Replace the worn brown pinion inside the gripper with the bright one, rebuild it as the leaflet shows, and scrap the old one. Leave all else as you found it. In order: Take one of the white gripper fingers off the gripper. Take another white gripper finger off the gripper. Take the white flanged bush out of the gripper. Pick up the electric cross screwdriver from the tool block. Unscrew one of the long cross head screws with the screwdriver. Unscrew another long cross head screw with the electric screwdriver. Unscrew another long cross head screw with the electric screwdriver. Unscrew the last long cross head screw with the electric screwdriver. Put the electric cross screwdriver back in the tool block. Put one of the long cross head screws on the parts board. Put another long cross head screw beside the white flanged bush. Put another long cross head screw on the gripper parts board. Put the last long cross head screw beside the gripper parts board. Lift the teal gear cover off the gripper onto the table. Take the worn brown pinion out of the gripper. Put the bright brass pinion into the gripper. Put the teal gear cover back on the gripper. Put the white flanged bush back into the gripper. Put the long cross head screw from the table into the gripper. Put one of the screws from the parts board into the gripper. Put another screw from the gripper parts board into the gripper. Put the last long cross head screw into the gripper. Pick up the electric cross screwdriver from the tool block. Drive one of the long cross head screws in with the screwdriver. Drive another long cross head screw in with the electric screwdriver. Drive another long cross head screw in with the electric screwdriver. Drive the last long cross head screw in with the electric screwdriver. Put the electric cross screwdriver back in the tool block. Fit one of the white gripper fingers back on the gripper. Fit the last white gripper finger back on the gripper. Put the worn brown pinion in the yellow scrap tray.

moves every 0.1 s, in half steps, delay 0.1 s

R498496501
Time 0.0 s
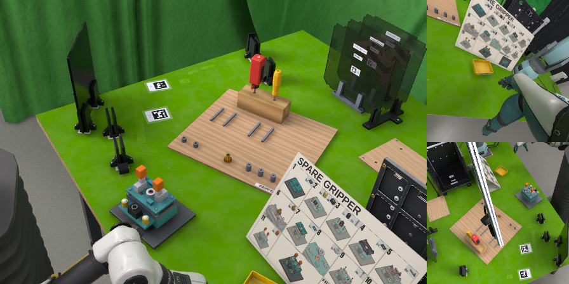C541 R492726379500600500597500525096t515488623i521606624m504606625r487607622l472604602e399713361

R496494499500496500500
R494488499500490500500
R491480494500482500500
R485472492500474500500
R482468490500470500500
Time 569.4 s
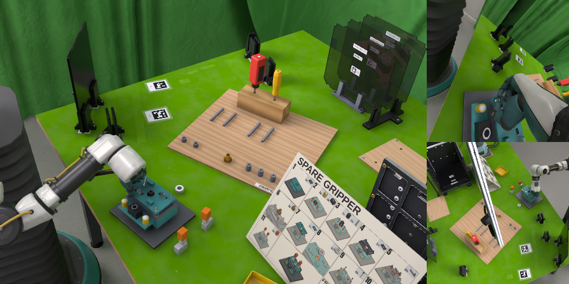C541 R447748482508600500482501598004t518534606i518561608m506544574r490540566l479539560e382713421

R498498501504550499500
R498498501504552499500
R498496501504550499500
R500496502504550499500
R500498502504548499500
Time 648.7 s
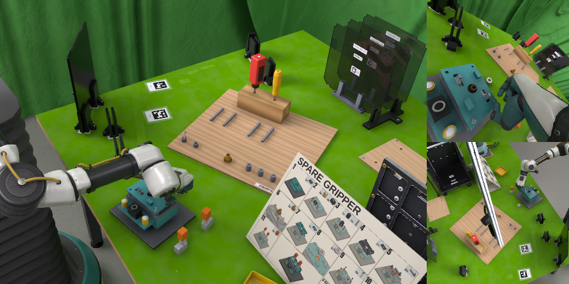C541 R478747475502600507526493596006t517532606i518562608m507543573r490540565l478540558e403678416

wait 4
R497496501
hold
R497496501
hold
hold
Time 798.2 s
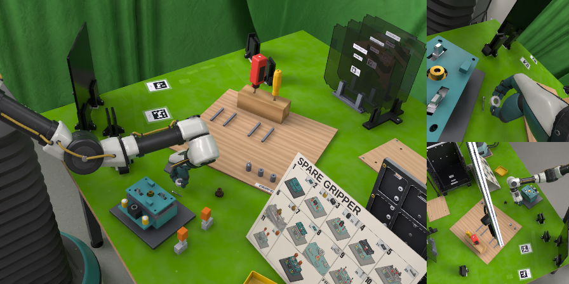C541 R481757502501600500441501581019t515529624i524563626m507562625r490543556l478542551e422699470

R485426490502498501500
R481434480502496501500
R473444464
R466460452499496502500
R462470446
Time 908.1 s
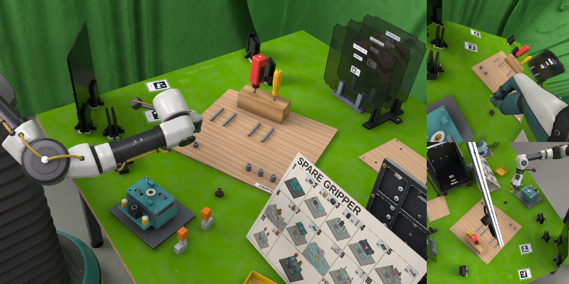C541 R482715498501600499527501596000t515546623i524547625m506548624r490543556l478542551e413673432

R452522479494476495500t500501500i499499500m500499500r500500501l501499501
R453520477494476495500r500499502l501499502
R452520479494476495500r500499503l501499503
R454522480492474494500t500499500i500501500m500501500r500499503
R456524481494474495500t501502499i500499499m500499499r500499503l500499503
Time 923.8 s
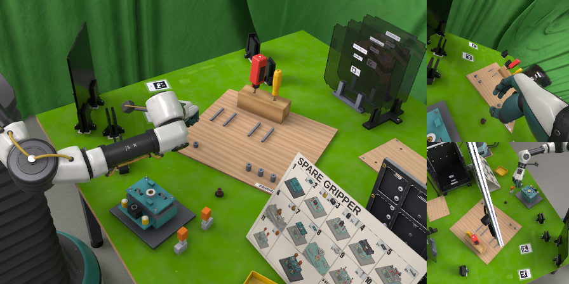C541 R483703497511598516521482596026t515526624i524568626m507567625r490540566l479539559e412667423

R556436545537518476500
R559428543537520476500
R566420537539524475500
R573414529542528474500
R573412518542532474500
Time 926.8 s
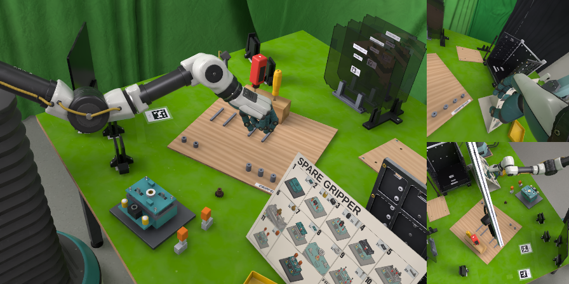C541 R535695491513599504598488484026t515526624i524568626m507567625r490540566l479539559e427670477

R482512500494482513500
R485508499495486511500
R488504501497490510500
R490500502499492506500
R493498501
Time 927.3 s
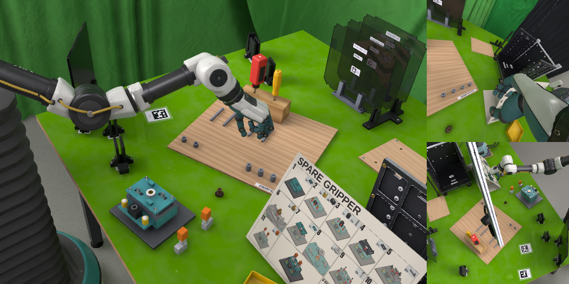C541 R531699491501600500600499498026t515526624i524568626m507567625r490540566l479539559e429668477

hold
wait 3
R494496499
R494494499
R494494499
hold
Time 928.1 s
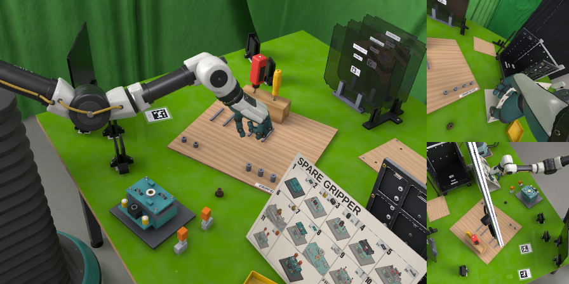C541 R530699491500600500600500500026t515526624i524568626m507567625r490540566l479539559e429668476

hold
hold
B500499503
B498497510
B496494521
B495491533
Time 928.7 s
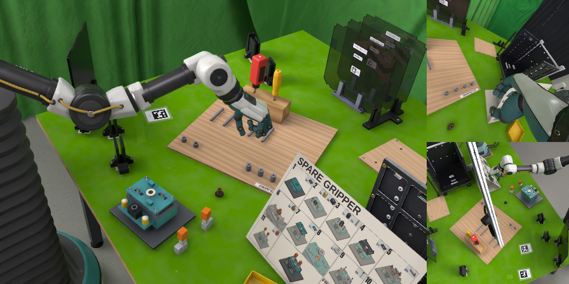C541 R530699493500600500600500501026t515526624i524568626m507567625r490540566l479539559e429668477

B493487543
B491485552
B490482560
B490480567
B489479572
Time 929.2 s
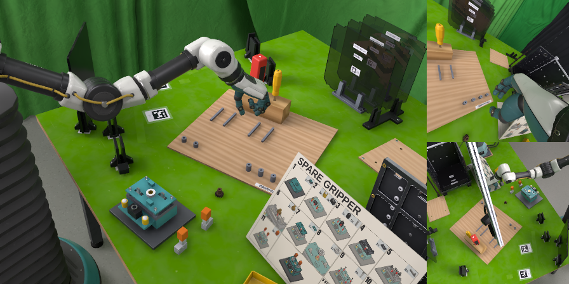C541 R531699520500600500598500519026t515526624i524568626m507567625r490540566l479539559e434668486

B489478576
B488477578
B488476579
B488477576
B489479573
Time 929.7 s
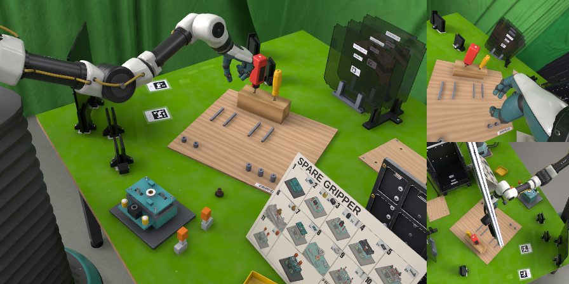C541 R522699564500600500589500546026t515526624i524568626m507567625r490540566l479539559e438668504

B490480568
B491482562
B491484555
B493487545
B494490535
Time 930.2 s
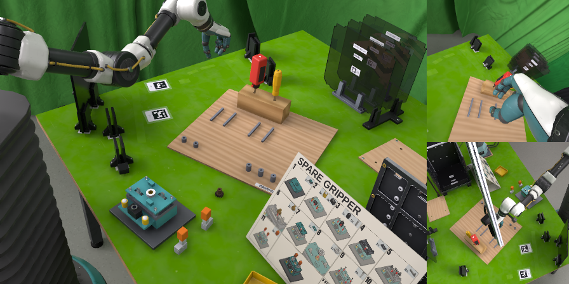C541 R504699599500600500575500566026t515526624i524568626m507567625r490540566l479539559e438668520

B496493524
B498496513
hold
hold
hold
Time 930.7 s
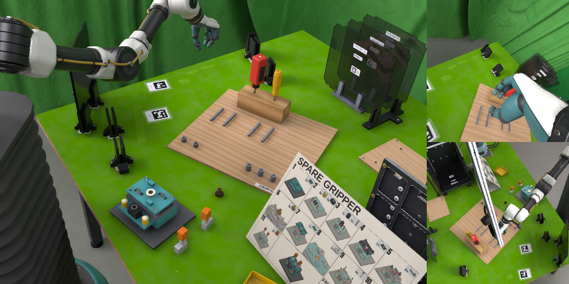C541 R497699609500600500569500572026t515526624i524568626m507567625r490540566l479539559e437669525

hold
hold
hold
hold
R496494499e503502503
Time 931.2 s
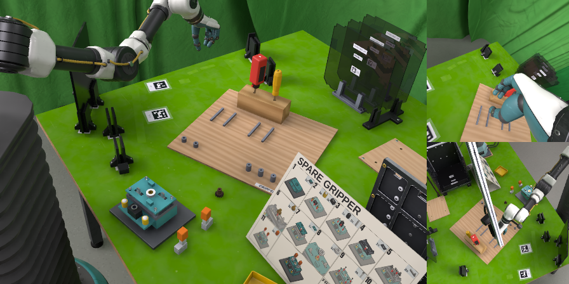C541 R497699608500600500570500572026t515526624i524568626m507567625r490540566l479539559e437669525

Re503504503
Re503508503
Re505508503
R499494496e505510503
Re506512504
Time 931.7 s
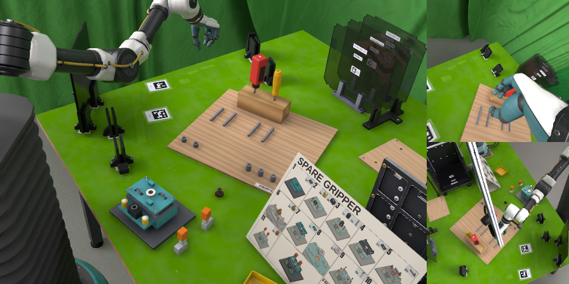C541 R497699609500600500570500572026t515526624i524568626m507567625r490540566l479539559e437670526

Re506514506
Re506518506
Re506520506
Re507520508
Re507522508
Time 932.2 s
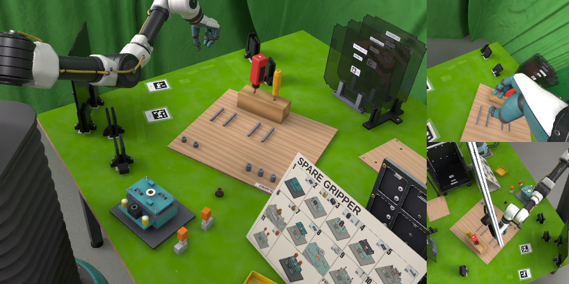C541 R497699609500600500569500572026t515526624i524568626m507567625r490540566l479539559e438675527

R497492497e507522510
Re508524512
Re508524512
Re506524513
Re506522513
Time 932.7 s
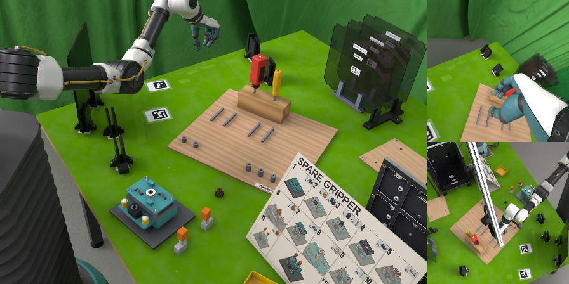C541 R497699608500600500570500572026t515526624i524568626m507567625r490540566l479539559e439682529

Re507522515
Re507524515
Re507522517
Re507522517
Re506522517
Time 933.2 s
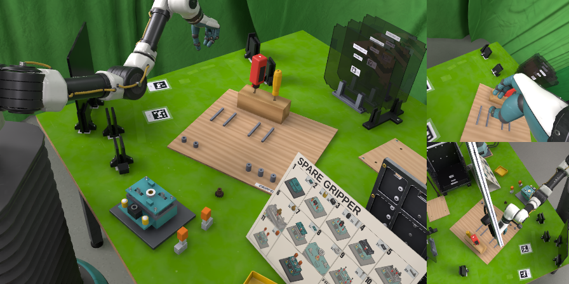C541 R497699608500600500570500572026t515526624i524568626m507567625r490540566l479539559e441689533

Re506522517
Re506520517
Re506520517
Re506520517
Re506520519
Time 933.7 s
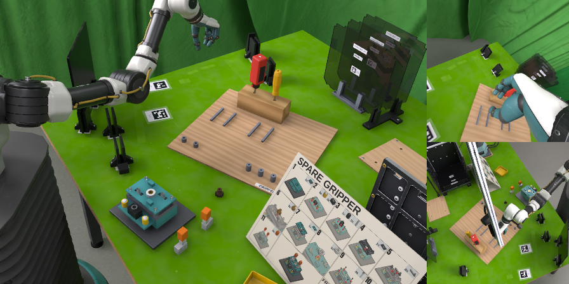C541 R497699608500600500570500572026t515526624i524568626m507567625r490540566l479539559e442695537

Re504520520
Re504520520
Re504518520
Re504518520
Re504518520
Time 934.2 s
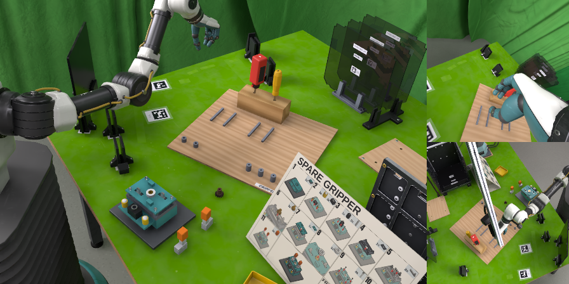C541 R497699608500600500570500572026t515526624i524568626m507567625r490540566l479539559e443701542

Re502516520
Re502516520
Re503516522
Re502514520
R497498499e502512518
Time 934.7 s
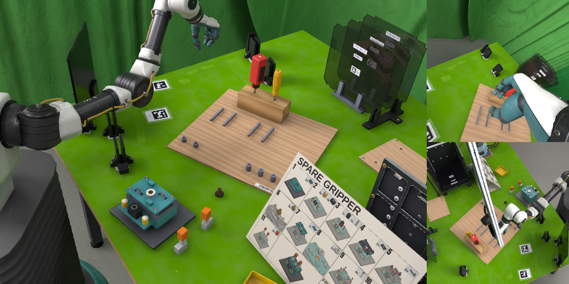C541 R497699608500600500569500572026t515526624i524568626m507567625r490540566l479539559e443705547

Re500508515
Re502508512
R497498497e501506510
Re501506508
hold
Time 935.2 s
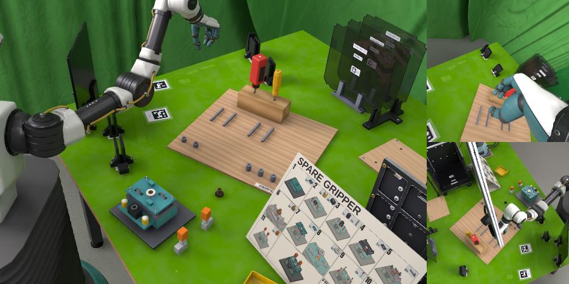C541 R497699608500600500570500572026t515526624i524568626m507567625r490540566l479539559e443708551

Re500504506
R497500499
hold
R497496499
hold
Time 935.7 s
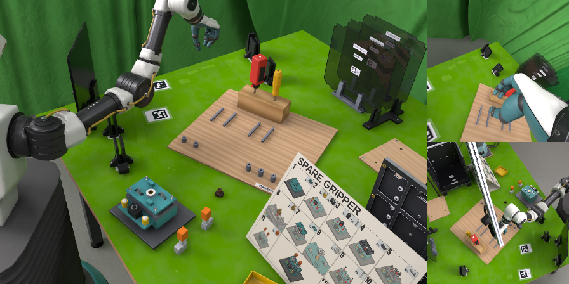C541 R497699609500600500570500572026t515526624i524568626m507567625r490540566l479539559e443709553

hold
hold
hold
R497498499 E486497
E459490
E425482
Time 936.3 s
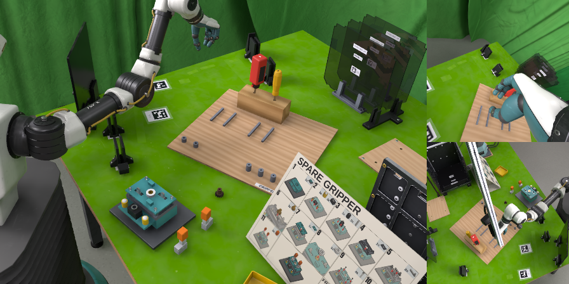C541 R497699608500600500570500572026t515526624i524568626m507567625r490540566l479539559e443709553

E397475
E381472
E383472
E402477
E436485
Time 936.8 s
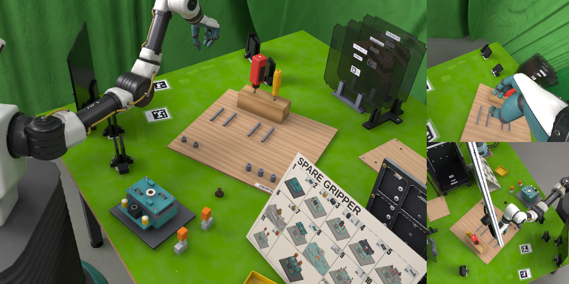C541 R497699608500600500570500572026t515526624i524568626m507567625r490540566l479539559e443708553

hold
hold
hold
hold
hold
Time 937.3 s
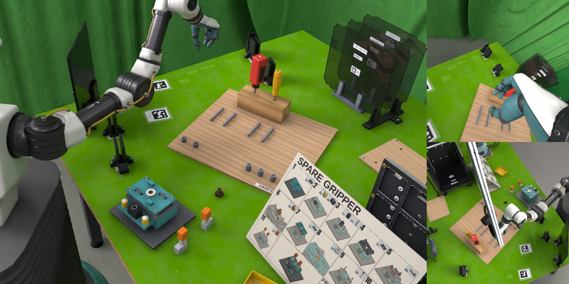C541 R497699608500600500570500572026t515526624i524568626m507567625r490540566l479539559e443709553

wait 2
Rt500497501i500504501m500501501r500500501
Rt499487502i499515502m500510502r500497508l500500502
Rt500474501i498526501m499522502r498505533l501497519
Rt500468498i497528499m498528501r497533552l498517543
Rt501474497i498523497m498527499r494559546l493552543
Rt500485497m498518498r498560521l491562523
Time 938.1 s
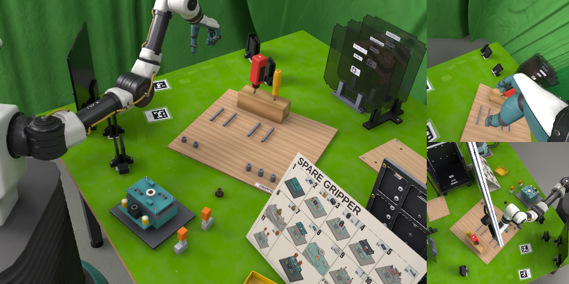C541 R497699608500600500570500572083t515498625i522597627m505593628r485555612l479544594e443709553

Rm499510498l495543502
Rr502516497l499521493
hold
Rr501502500
hold
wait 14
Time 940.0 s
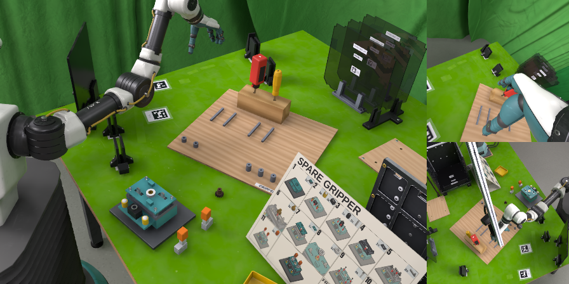C541 R497699608500600500570500572096t515488623i521604625m504607625r488607622l472602604e443709553

hold
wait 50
B500499500
B505493501
B513481502
B520469503
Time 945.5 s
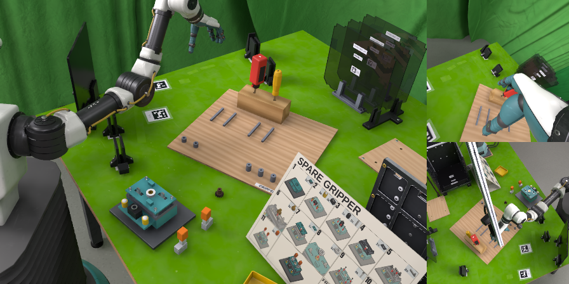C541 R498698609500600500569499572096t515488623i521604625m504607625r488607622l472603603e444709553

B524463503
B523465503
B516475502
B508489501
hold
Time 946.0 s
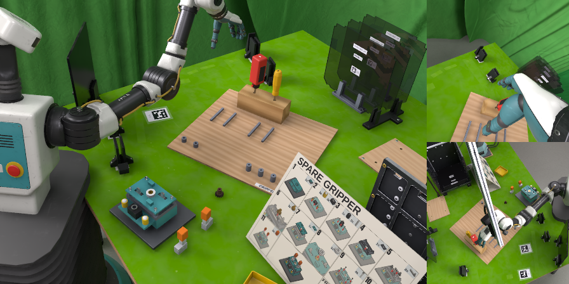C541 R516700621499600500569501573096t515488623i521604625m504607625r488607622l472603603e461709563

hold
hold
hold
hold
hold
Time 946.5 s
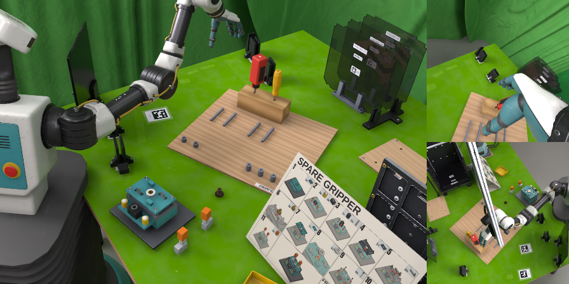C541 R515699620500600500569500573096t515488623i521604625m504607625r488607622l472603603e461709564

hold
hold
hold
hold
hold
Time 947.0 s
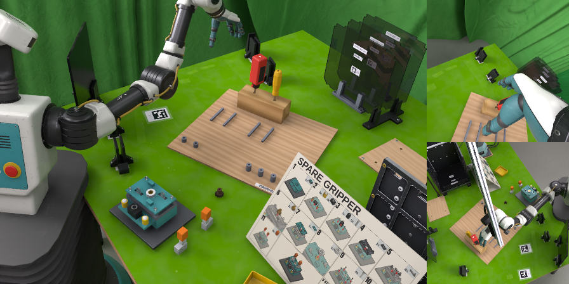C541 R514699620500600500569500573096t515488623i521604625m504607625r488607622l472603603e461709564

hold
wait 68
R511498493500502500500t500510502i500494501m500493500r500493500l500494503
R527500485500504500500i500489501m500488500r500488500l500491504
R542502478500506500500m500488500r500489500l500495502
R552502474500508500500t500505500m500495500r500496500l500498501
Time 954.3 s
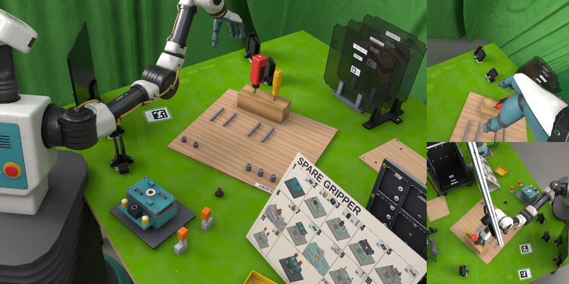C541 R517700619500600500570500572089t515495624i521597627m504600625r488600622l473596607e462708563

R556504475501508498500i500501499m500497500r500497500
R558504476501508498500t500503500i500500499m500498500
R560508477501508498500t500503501i500499500
R561508478500508500500t500513501i500493501m500495500
R562508485500508500500t500504500i500498500m500499500
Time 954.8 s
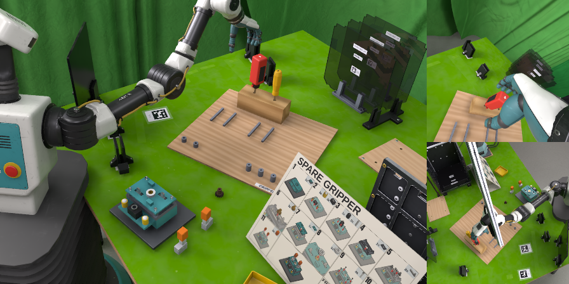C541 R532702614500600500574500567077t515501625i521592625m504593625r488593622l473594608e468704559

R561508491501506498500t500510500i500495500m500497500
R547508499t500493499i500504499m500502500
R531506502
R512502502
hold
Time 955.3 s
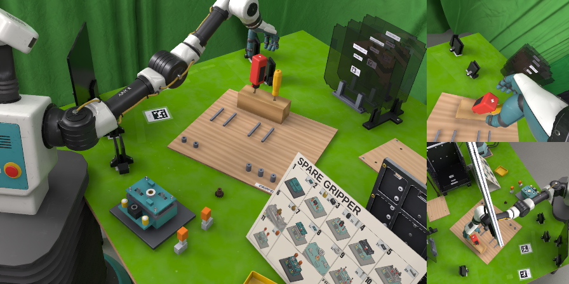C541 R546705613499600500577501564072t515504625i521591625m504591625r488593622l473594608e469690556

hold
hold
hold
hold
R494496494
R492496493
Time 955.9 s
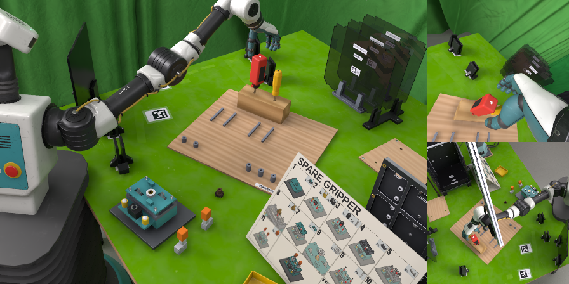C541 R547705614500600500577500564076t515502625i521592625m504592625r488593622l473594608e469688556

hold
hold
hold
R495506497t500504500i500494500m500495500r500496500l500496502
R496516500500502500500
R497530501t500504500m500495500r500495500l500496501
